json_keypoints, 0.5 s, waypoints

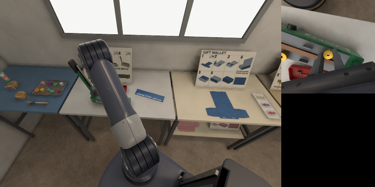R 540 -195 834, 0 0 -100, 50 87 0, 25. Base. Camera -12 92 1551, 38 -51 -77, -80 -60 0
{"arm": {"points": [539.7, -194.7, 953.5, 528.7, -214.3, 833.6, 551.1, -175.6, 833.5]}, "base": [0.0, 0.0, 0.000]}

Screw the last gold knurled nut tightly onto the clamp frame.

{"arm": {"points": [540.1, -194.9, 953.7, 523.3, -193.1, 833.8, 556.4, -197.1, 833.7]}}
